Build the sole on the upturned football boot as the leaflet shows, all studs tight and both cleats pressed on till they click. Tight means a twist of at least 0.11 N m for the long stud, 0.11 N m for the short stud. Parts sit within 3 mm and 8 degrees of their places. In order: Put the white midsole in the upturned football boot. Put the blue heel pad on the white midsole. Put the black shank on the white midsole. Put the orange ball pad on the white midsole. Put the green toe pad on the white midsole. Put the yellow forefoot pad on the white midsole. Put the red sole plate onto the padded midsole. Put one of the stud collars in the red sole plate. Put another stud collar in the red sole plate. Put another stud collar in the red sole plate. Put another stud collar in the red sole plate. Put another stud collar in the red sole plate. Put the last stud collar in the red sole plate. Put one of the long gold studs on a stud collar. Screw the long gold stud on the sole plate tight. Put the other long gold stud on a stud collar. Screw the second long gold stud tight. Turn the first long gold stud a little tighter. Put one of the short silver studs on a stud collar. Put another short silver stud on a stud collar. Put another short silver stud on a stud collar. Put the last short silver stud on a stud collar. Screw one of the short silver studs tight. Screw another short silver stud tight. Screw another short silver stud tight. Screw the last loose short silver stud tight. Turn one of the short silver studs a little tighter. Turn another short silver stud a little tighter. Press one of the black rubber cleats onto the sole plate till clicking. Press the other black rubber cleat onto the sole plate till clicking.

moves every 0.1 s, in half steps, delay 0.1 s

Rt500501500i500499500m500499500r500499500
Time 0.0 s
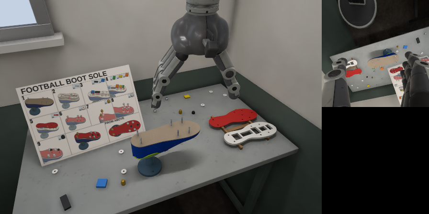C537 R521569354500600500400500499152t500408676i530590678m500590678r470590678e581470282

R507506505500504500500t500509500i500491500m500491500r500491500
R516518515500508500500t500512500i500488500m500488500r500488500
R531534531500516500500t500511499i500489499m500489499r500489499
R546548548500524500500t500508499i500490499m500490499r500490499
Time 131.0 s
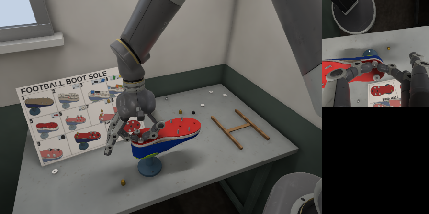C537 R484623370503599486402500481011t500480658i530600674m500514660r470596676e532486330

Rt500499500m500501500r500500499
Rt500498500m500502500r500501500
Rt500496500m500504500r500501500
Rt500494500i500503498m500507500r500504499
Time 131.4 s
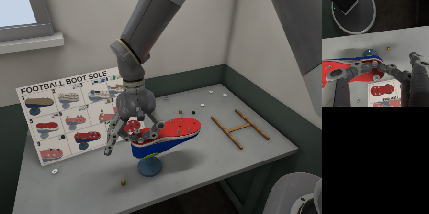C537 R484623370503599486402500481013t500479658i530600674m500515660r470596675e532486330

Ri500513492m500508500r500515492
Ri500514491r500517490
Ri500514490m500503500r500516490
Ri500511491r500515489
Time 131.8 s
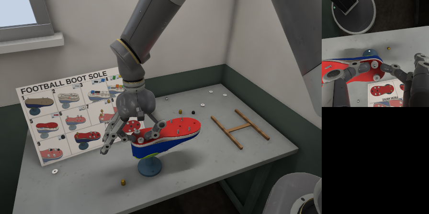C537 R484623370503599486402500481026t500474658i530612667m500523660r470610668e532486330

Ri500510492r500512491
Ri500508494
Rr500504497
hold
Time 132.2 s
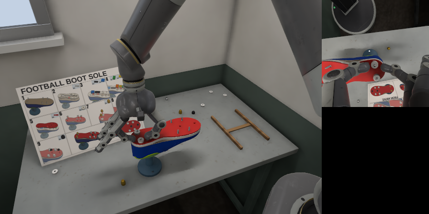C537 R484623370503599486402500481027t500474658i530624657m500523660r470624658e532486330

Ri500501499
hold
R494488500
R486474499r500502498
R458470498503494500500
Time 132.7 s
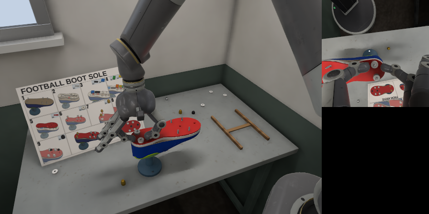C537 R484623370503599486402500481027t500474658i530623659m500523660r470623658e532486329

R429476499504490502500
R409488501504486502500
R404496503506484500500
R402504502507484502500
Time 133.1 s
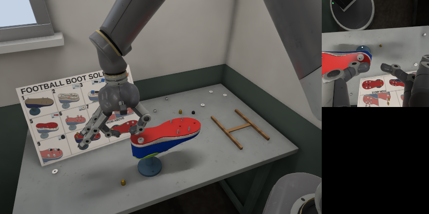C537 R470617370503599489403500475027t500474658i530623659m500523660r470623659e528487328

R402514499507484505500
R405524499507484505500
R409534501507484502500
R412544501507484505500
